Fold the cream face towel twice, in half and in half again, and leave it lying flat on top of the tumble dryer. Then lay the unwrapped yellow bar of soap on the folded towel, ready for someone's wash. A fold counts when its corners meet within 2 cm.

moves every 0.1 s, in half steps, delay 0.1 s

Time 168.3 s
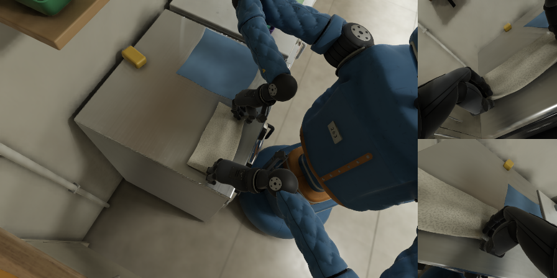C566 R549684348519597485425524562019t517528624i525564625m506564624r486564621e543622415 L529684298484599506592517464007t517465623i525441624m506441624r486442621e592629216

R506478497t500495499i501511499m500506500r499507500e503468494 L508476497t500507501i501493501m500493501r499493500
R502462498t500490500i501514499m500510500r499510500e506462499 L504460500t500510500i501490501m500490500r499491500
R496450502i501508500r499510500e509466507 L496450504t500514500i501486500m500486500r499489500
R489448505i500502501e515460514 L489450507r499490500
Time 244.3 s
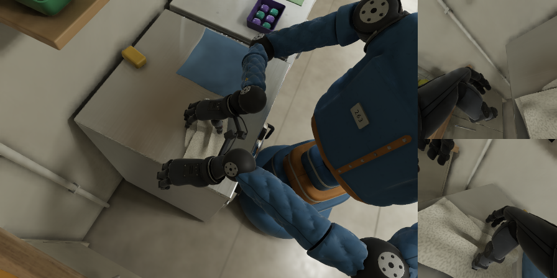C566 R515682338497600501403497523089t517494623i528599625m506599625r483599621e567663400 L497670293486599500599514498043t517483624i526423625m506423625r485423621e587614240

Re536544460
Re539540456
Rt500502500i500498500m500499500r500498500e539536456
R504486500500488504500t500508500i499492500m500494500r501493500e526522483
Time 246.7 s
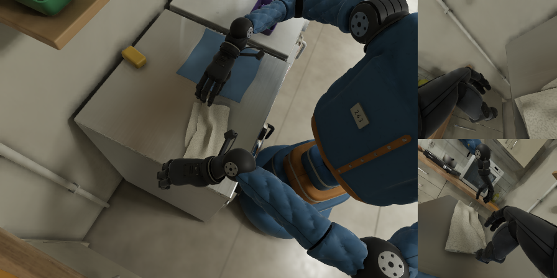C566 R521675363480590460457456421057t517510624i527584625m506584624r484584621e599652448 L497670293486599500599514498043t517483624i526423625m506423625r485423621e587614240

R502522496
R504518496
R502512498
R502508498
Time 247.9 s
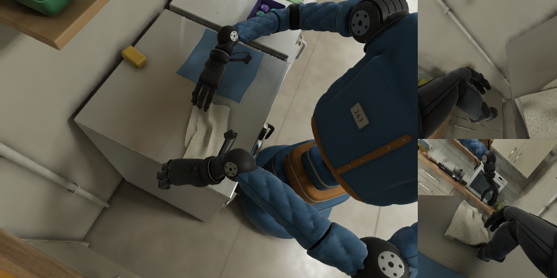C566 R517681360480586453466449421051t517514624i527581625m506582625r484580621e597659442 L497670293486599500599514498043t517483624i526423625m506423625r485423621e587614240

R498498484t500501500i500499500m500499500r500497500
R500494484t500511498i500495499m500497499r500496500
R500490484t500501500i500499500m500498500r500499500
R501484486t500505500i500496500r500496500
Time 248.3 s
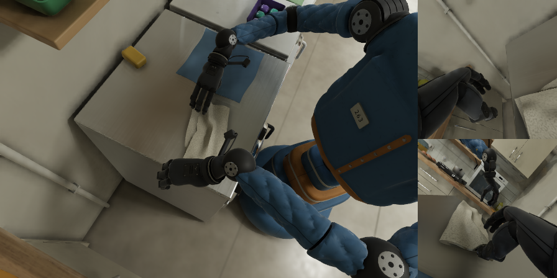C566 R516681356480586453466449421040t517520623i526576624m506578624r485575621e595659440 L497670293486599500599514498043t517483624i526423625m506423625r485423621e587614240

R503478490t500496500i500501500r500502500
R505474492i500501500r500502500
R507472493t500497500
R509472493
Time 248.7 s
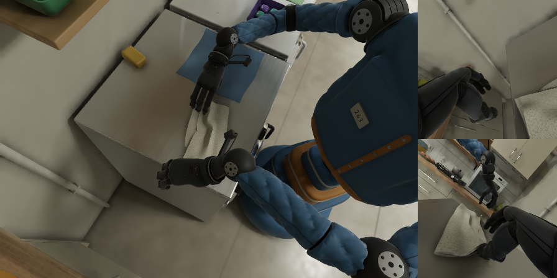C566 R516676355480586453466449421043t517517623i526577625m506577625r485577621e594658441 L497670293486599500599514498043t517483624i526423625m506423625r485423621e587614240

R511472493
R511474493
R511478495
R506486497
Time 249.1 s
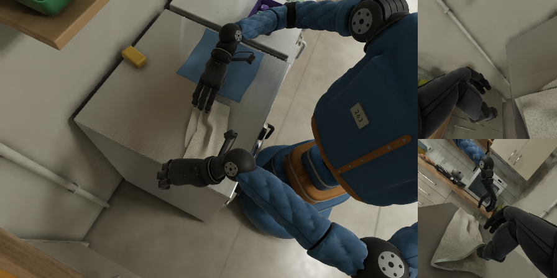C566 R518671353480586453466449421044t517517623i526577625m506577625r485577621e593656442 L497670293486599500599514498043t517483624i526423625m506423625r485423621e587614240

hold
hold
hold
R509486493
R513474487
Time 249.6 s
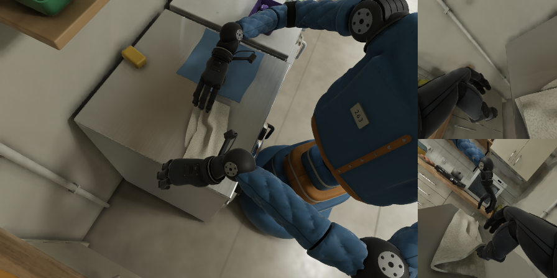C566 R518671353480586453466449421044t517517623i526577625m506577625r485577621e593655442 L497670293486599500599514498043t517483624i526423625m506423625r485423621e587614240

R518470484
R518472482
R518474482
R516478484
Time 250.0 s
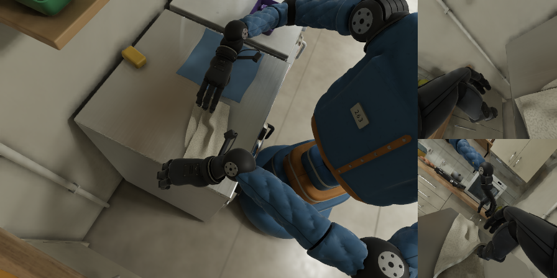C566 R521665350479586453466449421044t517517623i526577625m506577625r485577621e591654443 L497670293486599500599514498043t517483624i526423625m506423625r485423621e587614240

R511486489
hold
hold
hold
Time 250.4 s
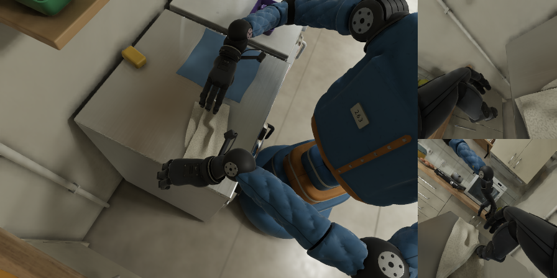C566 R523663348480586453466449421044t517517623i526577625m506577625r485577621e591653443 L497670293486599500599514498043t517483624i526423625m506423625r485423621e587614241

hold
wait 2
R491506511
R477518524
R473526527
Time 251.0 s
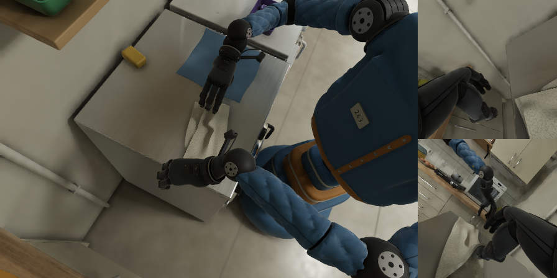C566 R521665350480586453466449421044t517517623i526577625m506577625r485577621e591654443 L497670293486599500599514498043t517483624i526423625m506423625r485423621e587614241

R475532524
R478534518
R483532512
R485530508
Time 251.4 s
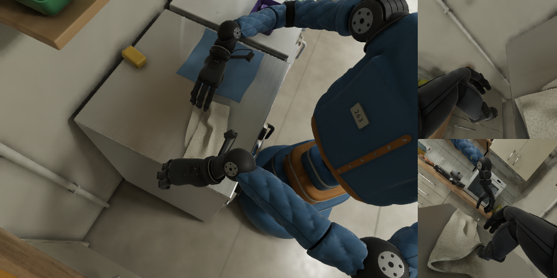C566 R515672355480586453466449421044t517517623i526577625m506577625r485577621e592656441 L497670293486599500599514498043t517483624i526423625m506423625r485423621e587614240

R487528509
R491522513
R494514519
R497506526
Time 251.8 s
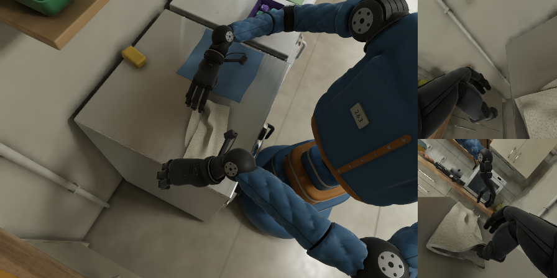C566 R512678357480586453466449421044t517517623i526577625m506577625r485577621e592658439 L497670293486599500599514498043t517483624i526423625m506423625r485423621e587614240

R499502530
R503500532
R507498533
R507494529
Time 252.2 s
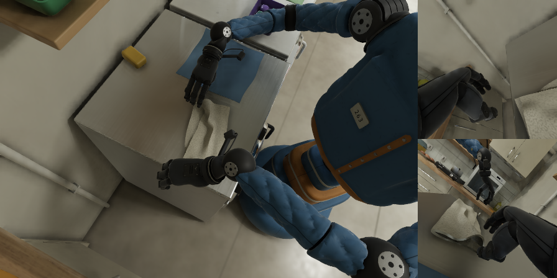C566 R512679364480586453466449421044t517517623i526577625m506577625r485577621e595658442 L497670293486599500599514498043t517483624i526423625m506423625r485423621e587614240

R505492525
hold
hold
hold
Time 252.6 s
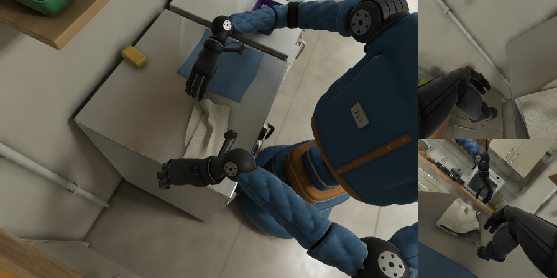C566 R512679368480586453466449421044t517517623i526577625m506577625r485577621e596657443 L497670293486599500599514498043t517483624i526423625m506423625r485423621e587614240

R502496500
R502496500500502500500t500503500i500497500m500497500r500497500 Lt500496500i500503500m500503500r500503500
R502492500502514496500t500504500i500498500m500499500r500495500 L508498501500502500500t500495500i500502500m500502500r500504500
R504488498507528493500t501514498i499493499m500496499 L516500502500504500500t501485498i499508499m500504499
R504484496507534493500t500501500i500499500m500499500r500498500e504456535 L520502500500504500500t500499500i500501500m500501500
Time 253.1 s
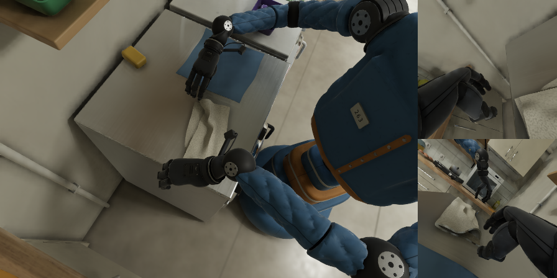C566 R512678369478587456459451423039t517520623i526575625m506575624r485574621e598654446 L498670294486599500599514497037t517479624i526425625m506425625r485426621e588614239

R505482494505534492500t501510498i499493499m500496499e501460528 L522502502500504500500t501491498i500506499m500504499
R504482496505534492500t499496501i500500501m500499501e501478514 L522502502500504502500t500505500i500499500m500501500
R506480497505534490500t500504500i500497500m500499500 L522502502500504502500
R505480494505534492500t499495501i500503500 L524504503500504500500t499506501
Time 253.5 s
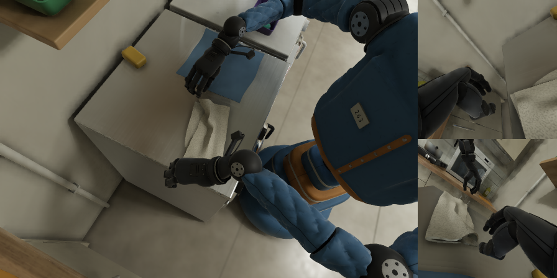C566 R512675368474590466438457434029t517525623i526570625m506572624r485572621e598649450 L502671294486599500599515494029t517474623i526430624m506428624r485427621e589615236

R503482494505536492500i500502500 L526504505500504500500e505512488
R505484494505536492500 L528504503500504500500
R505482492507536493500 L528504505502504500500
R507484491507534491500t500499500 L528502505502504500500
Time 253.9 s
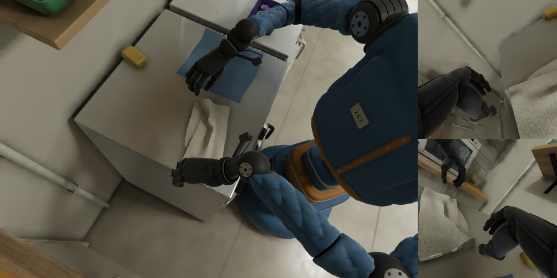C566 R513672368472593477420464452033t517522623i526572625m506572624r485572621e598658443 L507672295485599501598515491034t516479623i526428624m506428624r485427621e591616233

R509488489505534490500 L530504505500504500500
R509490487507534493500 L530504505500506500500
R509490487507534493500 L528506503
R510492485507534493500 L528504503500504500500
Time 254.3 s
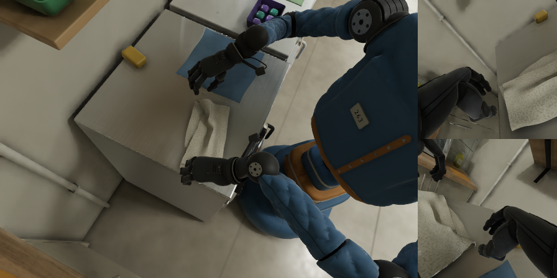C566 R514670366473596488408471473034t516522623i526572625m506572624r485572621e593665433 L513674297485599502598515487034t516479623i526428624m506428624r485427621e592617230

R512496485507534491500 L528504505500504500500
R512496485505534490500 L526502505500504500500
R514496485505534492500 L524502505500504500500
R534506487505532494500 L522502504500506500500
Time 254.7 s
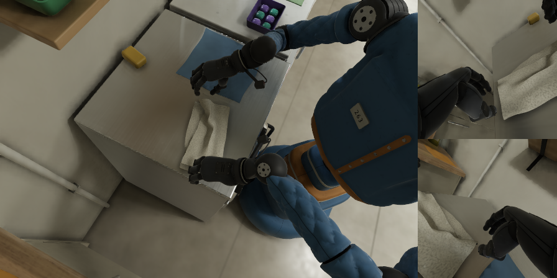C566 R516670363478598498403478497034t517522623i526572625m506572624r485572621e585670420 L518675298485599502598515485034t516479623i526428624m506428624r485427621e593618228

R554516488503530494500 L520502502
R564522487501528494500 L520502502500504500500
R562522486498528496500 L518502502500504500500
R554522486498528496500e548550423 L516502502500504500500
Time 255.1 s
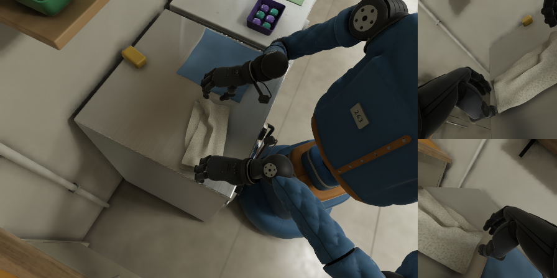C566 R525673361482598503403481517034t517522623i526572625m506572624r485572621e587674414 L522676298485599503597515482034t516479623i526428624m506428624r485427621e594618226

R502498500500500500500 L498496500500500500500
L494494499500498500500
hold
L502498500
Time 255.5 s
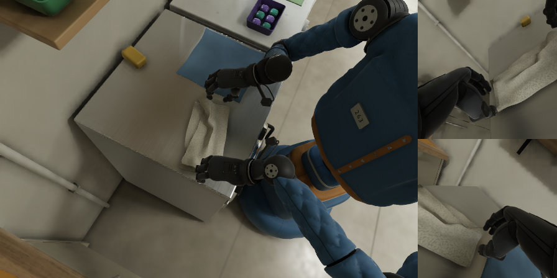C566 R526673361481598504404481519034t517522623i526572625m506572624r485572621e587674414 L522676298485599503597515481034t516479623i526428624m506428624r485427621e594618226

hold
R502498500500500500500
Re491490509
Re486484515
hold
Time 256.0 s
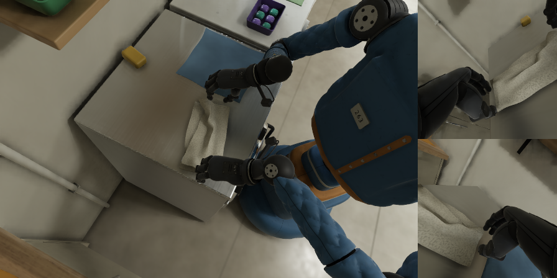C566 R527673361481598504404481519034t517522623i526572625m506572624r485572621e587674414 L522676298485599503597515481034t516479623i526428624m506428624r485427621e594618226

hold
hold
hold
hold
Re493494505
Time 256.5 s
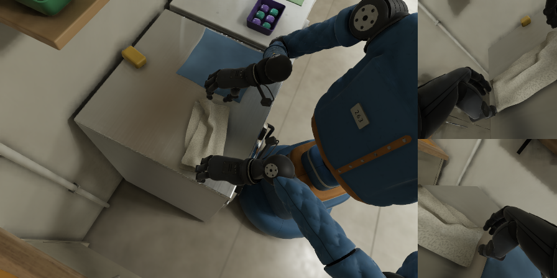C566 R526673361481598504404481519034t517522623i526572625m506572624r485572621e586672416 L522676298485599503597515481034t516479623i526428624m506428624r485427621e594618226

R502496498e477474524
R502496498e464454538
Re459444542
Re462444538
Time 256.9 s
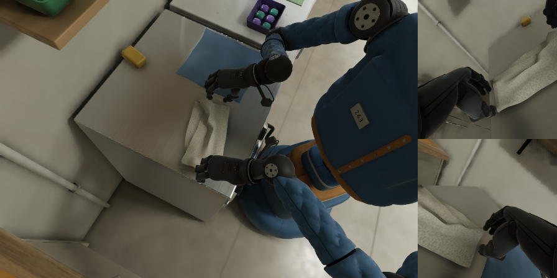C566 R526673361481598504404481519034t517522623i526572625m506572624r485572621e582667421 L522676298485599503597515481034t516479623i526428624m506428624r485427621e594618226

Re462442534
Re465442528
Re467442525
Re470444519
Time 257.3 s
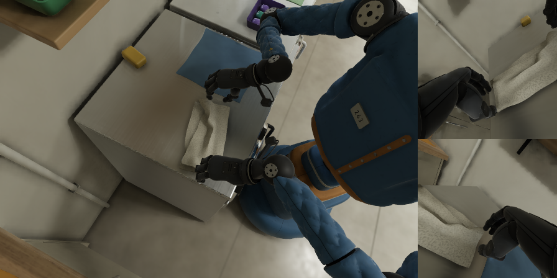C566 R526673361481598504404481519034t517522623i526572625m506572624r485572621e574654428 L522676298485599503597515481034t516479623i526428624m506428624r485427621e594618226

Re472446515
Re472446513
Re475446509
Re477448506
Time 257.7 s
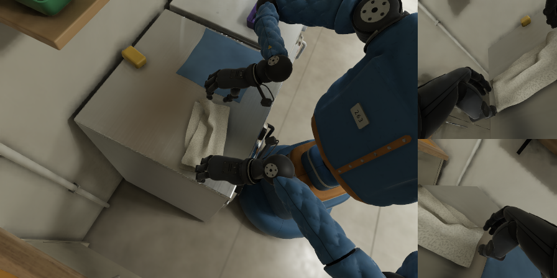C566 R526673361481598504404481519034t517522623i526572625m506572624r485572621e567639433 L522676298485599503597515481034t516479623i526428624m506428624r485427621e594618226

Re479450504
Re480452502
Re482454500
Re482454498
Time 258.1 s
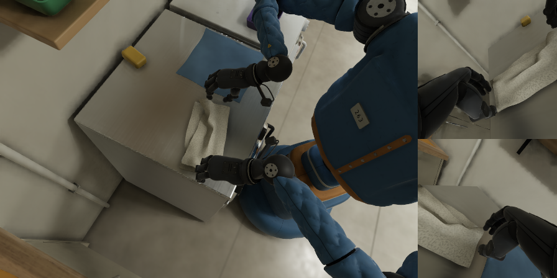C566 R526673361481598504404481519034t517522623i526572625m506572624r485572621e562629433 L522676298485599503597515481034t516479623i526428624m506428624r485427621e594618226

Re482454496
Re484456496
Re485454492
Re485452490
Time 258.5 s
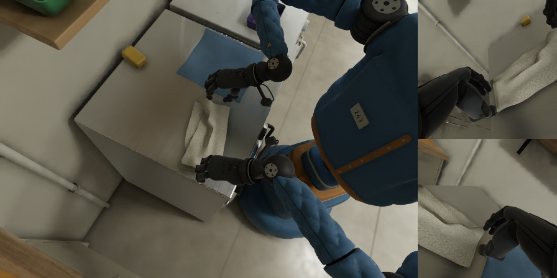C566 R526673361481598504404481519034t517522623i526572625m506572624r485572621e559619432 L522676298485599503597515481034t516479623i526428624m506428624r485427621e594618226

Re485452488
Re487460489
hold
hold
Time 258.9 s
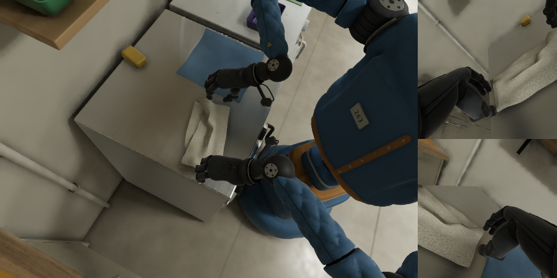C566 R526673361481598504404481519034t517522623i526572625m506572624r485572621e557612431 L522676298485599503597515481034t516479623i526428624m506428624r485427621e594618226

hold
hold
R521512488500502500500 L513510507500502500500
R541526478500506498500 L523524514500504500500
R545536473500506498500 L523532514500506502500
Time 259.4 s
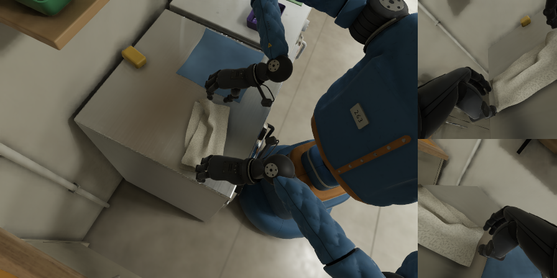C566 R529675360482598504404481520034t517522623i526572625m506572624r485572621e555614427 L524678300486599503597515480034t516479623i526428624m506428624r485427621e594620226

R541538476498506498500 L517532512
R528540485498506496500e487526466 L509528507502504500500
R513536491500506496500t500502500i500497500m500498500r500497500e490518477 L506522503500506500500t500498500i500501500m500502500r500503500
R502520496500504498500t501504500i500498500m500499500e495510487 L500510498t501496500m500501500r500506500
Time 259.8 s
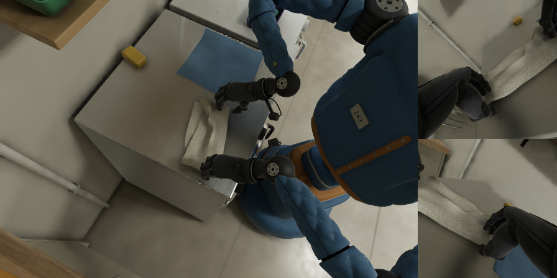C566 R536684356485599504404484525034t517522623i526572625m506572624r485572621e552619420 L526685302485599504596515477034t516479623i526428624m506428624r485427621e595624227

R498504500t501511498i500494499m500498500r500495500 L498502500t501489498i500505499m500502499
R496500504t502521495i499489497m500495499r500496500 L496502500t502479495i499510498m500505499
R496500504t502522493i499487496m500493498r500496500 L496500502t502478493i499512497m500506498r500502500
R496498502t503523491i499485496m500492498r500496500 L498498502t502477491i499514496m500508498r500502500
